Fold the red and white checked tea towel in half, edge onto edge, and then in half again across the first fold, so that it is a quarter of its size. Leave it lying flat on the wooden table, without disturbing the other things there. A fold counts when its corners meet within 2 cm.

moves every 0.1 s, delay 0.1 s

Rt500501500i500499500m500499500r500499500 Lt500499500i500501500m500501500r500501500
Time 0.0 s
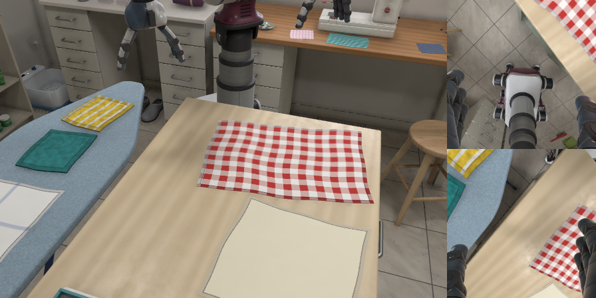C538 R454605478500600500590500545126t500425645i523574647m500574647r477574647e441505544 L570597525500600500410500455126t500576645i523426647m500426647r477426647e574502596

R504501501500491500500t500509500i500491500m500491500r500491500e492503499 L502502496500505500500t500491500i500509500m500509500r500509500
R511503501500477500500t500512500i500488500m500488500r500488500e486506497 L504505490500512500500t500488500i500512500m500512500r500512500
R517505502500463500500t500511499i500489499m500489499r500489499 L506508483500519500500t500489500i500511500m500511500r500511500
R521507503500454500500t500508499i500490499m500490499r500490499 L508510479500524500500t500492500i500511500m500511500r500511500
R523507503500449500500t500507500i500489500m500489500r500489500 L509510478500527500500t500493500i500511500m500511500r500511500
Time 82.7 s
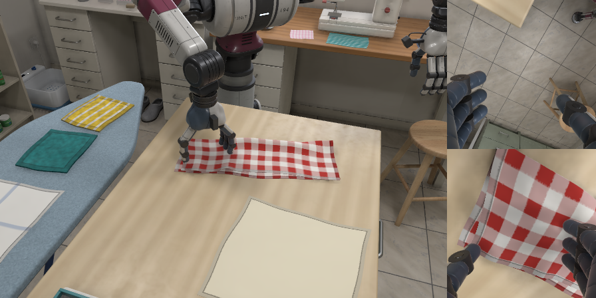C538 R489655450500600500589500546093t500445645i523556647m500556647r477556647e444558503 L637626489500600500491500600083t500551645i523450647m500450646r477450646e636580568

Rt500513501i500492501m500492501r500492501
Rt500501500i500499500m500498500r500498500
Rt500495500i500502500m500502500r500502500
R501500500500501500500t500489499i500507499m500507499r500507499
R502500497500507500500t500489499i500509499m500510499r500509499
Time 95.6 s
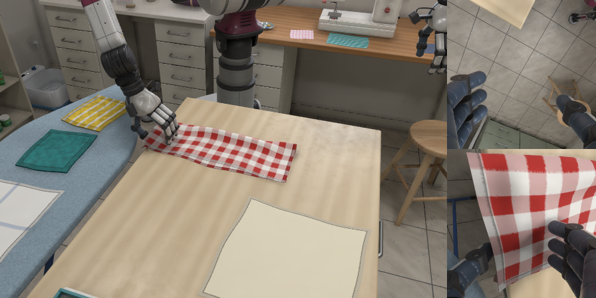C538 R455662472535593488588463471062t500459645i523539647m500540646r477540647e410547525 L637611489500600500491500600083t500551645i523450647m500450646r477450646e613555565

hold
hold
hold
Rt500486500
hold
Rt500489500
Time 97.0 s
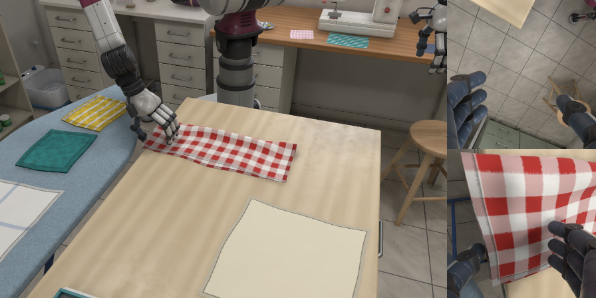C538 R455662472536592487588461471075t500446645i523539647m500540646r477540647e409549526 L637611489500600500491500600083t500551645i523450647m500450646r477450646e613555565

R505503499499500497500
R504503498499500497500
R505502498
R505500498500500500500
R505497499501500503500
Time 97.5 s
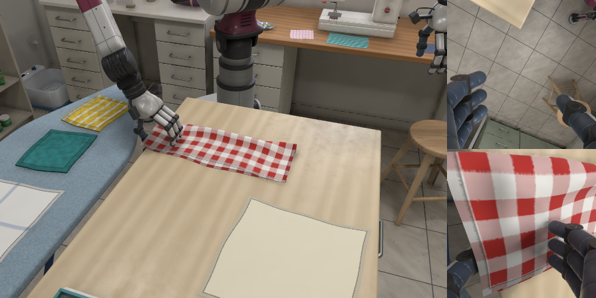C538 R458663471540591486586458471076t500446645i523539647m500540646r477540647e408551525 L637611489500600500491500600083t500551645i523450647m500450646r477450646e613555565

R504495499502500506500
R504494499503501509500e526482489
R504494499504500512500t500498500e533480487
R504494499505500513500e536481486
R504495498505500513500t500499500e535483488
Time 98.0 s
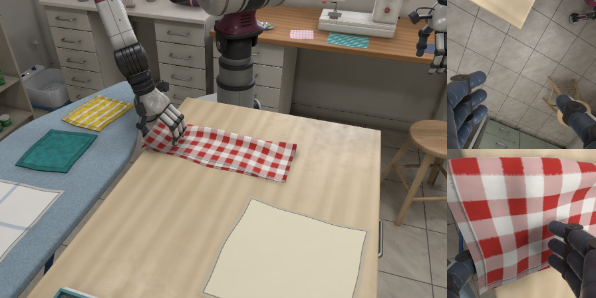C538 R460661471526596491591473469077t500445645i523539647m500540646r477540647e418544521 L637611489500600500491500600083t500551645i523450647m500450646r477450646e613555565

R503496499504500513500t500501500e535486489
R502496499504500512500e534489490
Re523493494
R501499500501500502500
hold
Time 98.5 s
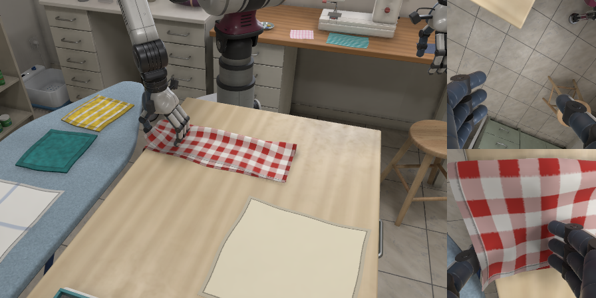C538 R460659471508600497594491468077t500445645i523539647m500540646r477540647e435537516 L637611489500600500491500600083t500551645i523450647m500450646r477450646e613555565

hold
hold
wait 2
R495499501501500500500
R490499502502500499500
R488500503501500497500
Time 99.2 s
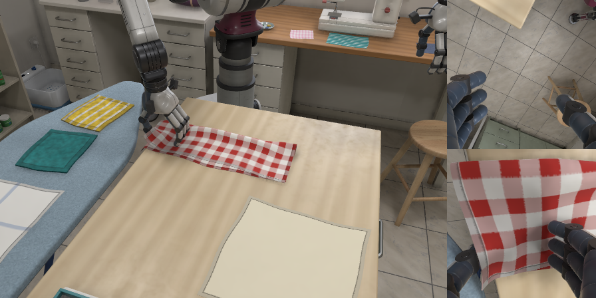C538 R460659471508600498594491468077t500445645i523539647m500540646r477540647e435537516 L637611489500600500491500600083t500551645i523450647m500450646r477450646e613555565

R488502504499500494500
R491504503497500491500
R495506502496500488500
R498508500496500488500
R499508500496500489500
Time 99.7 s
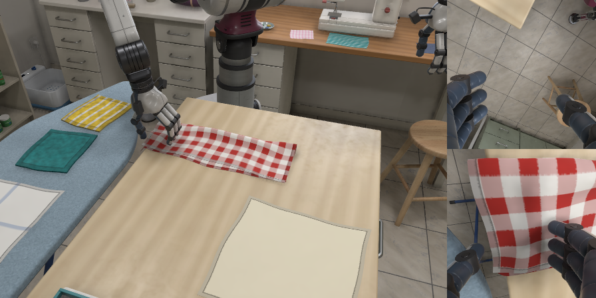C538 R455660472521598495592478468077t500445645i523539647m500540646r477540647e420542521 L637611489500600500491500600083t500551645i523450647m500450646r477450646e613555565

R500507500497500491500
R501505500498500494500
R501504499
R501503500500501501500
hold
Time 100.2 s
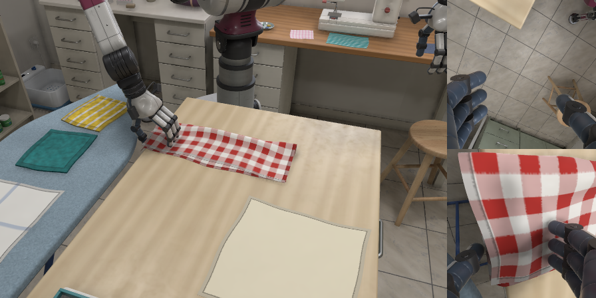C538 R455663472534594491589465470077t500445645i523539647m500540646r477540647e409551525 L637611489500600500491500600083t500551645i523450647m500450646r477450646e613555565

R500500500
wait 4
R500501500
R501502500
hold
hold
hold
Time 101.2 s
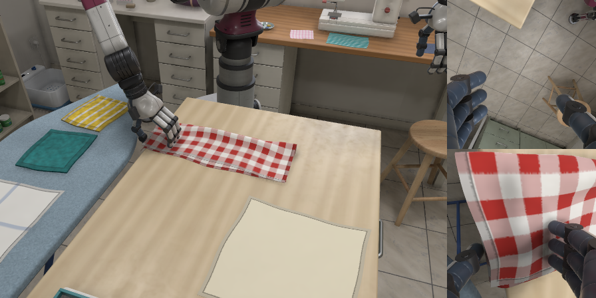C538 R456664472533594490589466469077t500445645i523539647m500540646r477540646e410550524 L637611489500600500491500600083t500551645i523450647m500450646r477450646e613555565

R501502500
R502502499 L500500500
R503501499
R504501499
R504501499
R504501499
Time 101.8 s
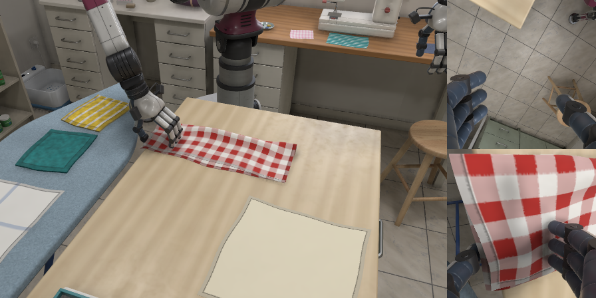C538 R457664472533594490589466469077t500445645i523539647m500540646r477540646e411550524 L637611489500600500491500600083t500551645i523450647m500450646r477450646e613554565

R503501499
R502501499
hold
hold
hold
R499499500500499497500
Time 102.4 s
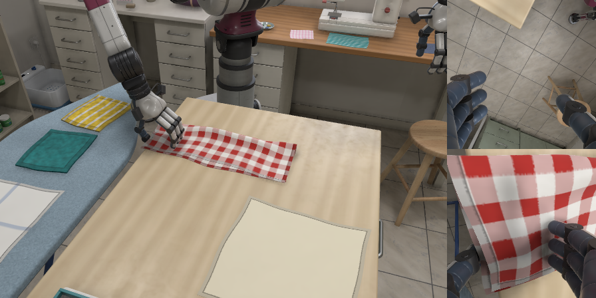C538 R458664471533594490589466469077t500445645i523539647m500540646r477539646e412550523 L637611489500600500491500600083t500551645i523450647m500450646r477450646e613554565

R499498500499499494500
R502498499499500495500
R505499499
R501500500
hold
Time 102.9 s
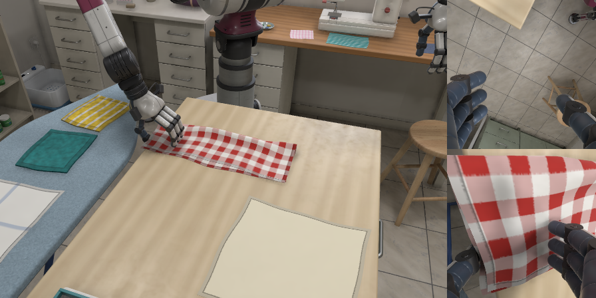C538 R459663471539592490587460470077t500445645i523539647m500540646r477539647e407553525 L637611489500600500491500600083t500551645i523450647m500450646r477450646e613554565

hold
R499500500t500501500
hold
hold
R501500500
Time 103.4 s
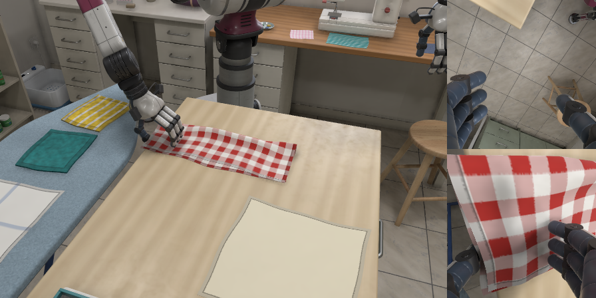C538 R458663471538592490587460470076t500446645i523539647m500540646r477539647e407553525 L637611489500600500491500600083t500551645i523450647m500450646r477450646e613554565

R503500499499500500500
R505499499500500501500
R504498499501500503500
R504497499502500505500t500499500
R504496499502500508500
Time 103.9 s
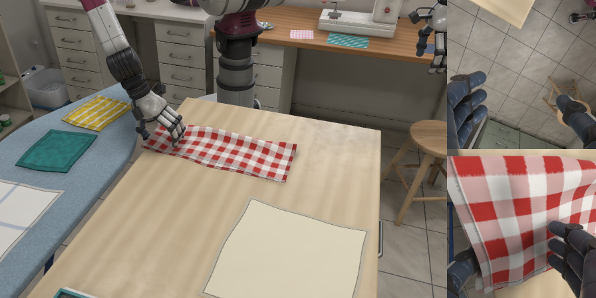C538 R460662471535593491588464469078t500444645i523539647m500540646r477539647e411550523 L637611489500600500491500600083t500551645i523450647m500450646r477450646e613554565

R504495499503499510500t500500501
R504496499503499510500
R503497499504500510500t500502501
R504496499504500510500t500503501
R504496498503500510500t500505501
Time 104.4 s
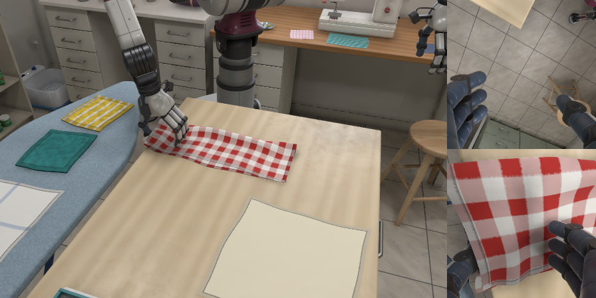C538 R461661470519598496593480468080t500442645i523539647m500540646r477539647e424543518 L637611489500600500491500600083t500551645i523450647m500450646r477450646e613554565

R505496498503500510500t500506500
R504497498502500507500t500507500
R502499499t500505499
Rt500501499
Rt500499500
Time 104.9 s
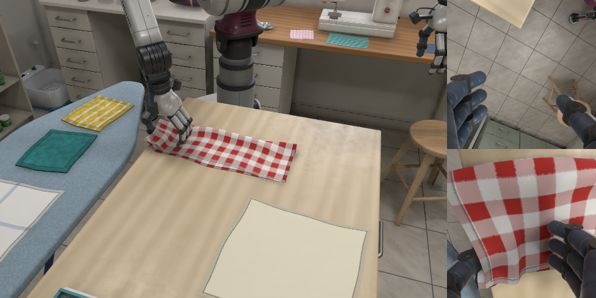C538 R462659470508600499594493468074t500448645i523539647m500540646r477539647e437538514 L637611489500600500491500600083t500551645i523450647m500450646r477450646e613554565

Rt500498500
Rt500498500
hold
R498497501498500494500
R497494501496500487500
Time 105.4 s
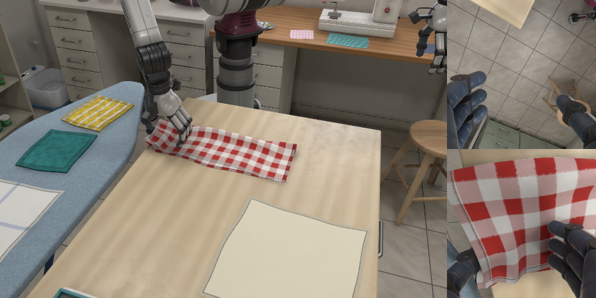C538 R462659470508600499594492468075t500446645i523539647m500540646r477539647e437538514 L637611489500600500491500600083t500551645i523450647m500450646r477450646e613554565

R495493501495500483500
R495493501495500483500
R498496501496500489500
R500498501498501495500
hold
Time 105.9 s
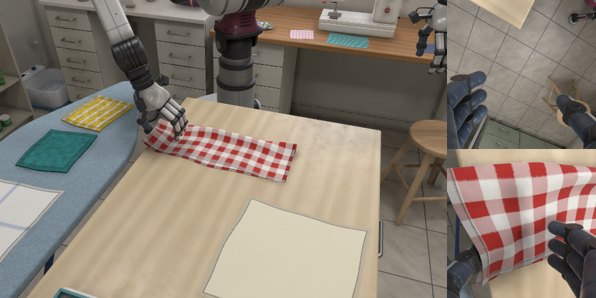C538 R461656470532594491589467470076t500446645i523539647m500540646r477539647e414545524 L637611489500600500491500600083t500551645i523450647m500450646r477450646e613555565

R500500500
hold
Ri500489500m500490500r500489500
Ri500491501m500492501r500491501
Ri500486498m500486498r500486498
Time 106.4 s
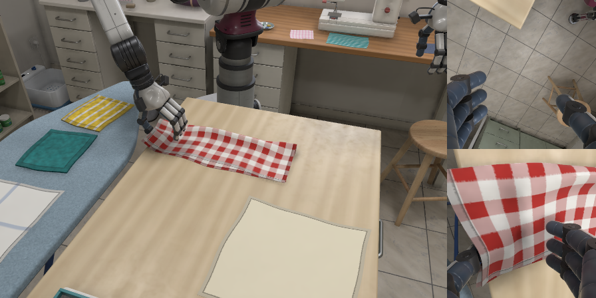C538 R461656470533594491589466469069t500446645i523533647m500534647r477533647e414545524 L637611489500600500491500600083t500551645i523450647m500450646r477450646e613554565

Ri500486497m500486497r500486497
Ri500486497m500486497r500486497
Ri500487496m500487497r500487496
Ri500487496m500489497r500488496
Ri500488496m500489497r500489496
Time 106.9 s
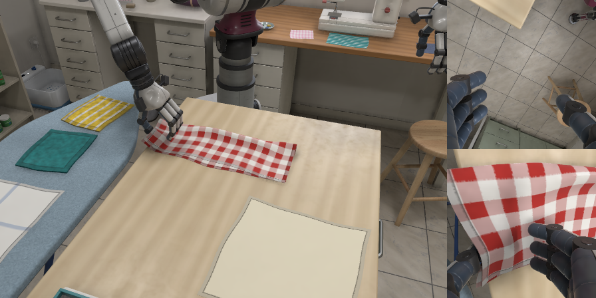C538 R461656470533594491589466469052t500446645i523515643m500516643r477515643e414545524 L637611489500600500491500600083t500551645i523450647m500450646r477450646e613554565

Ri500490497m500490497r500490497
Ri500490496m500490497r500491497
Ri500490496m500491497r500491497
Ri500491497m500491497r500491497
Rm500492497
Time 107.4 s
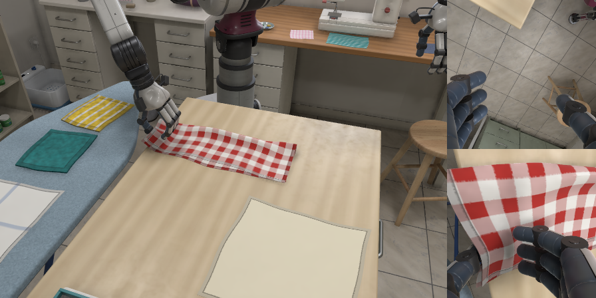C538 R461656470533594491589466469037t500446645i523499637m500501639r477500638e414545524 L637611489500600500491500600083t500551645i523450647m500450646r477450646e613554565

Rt500508500i500503504m500502503r500502503
Rt500518500i500511506m500509506r500510506
Ri500512506m500510506r500510506
Ri500510505m500509505r500509505
Ri500506504m500507504r500506504
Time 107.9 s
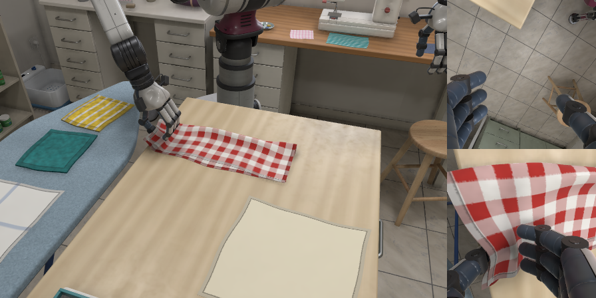C538 R461656470533594491589466469027t500461645i523506643m500505643r477505643e414545524 L637611489500600500491500600083t500551645i523450647m500450646r477450646e613554565

Rt500502500i500504503r500505503
hold
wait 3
R497501501500499502500
R493503502499499504500
R492505503500500506500
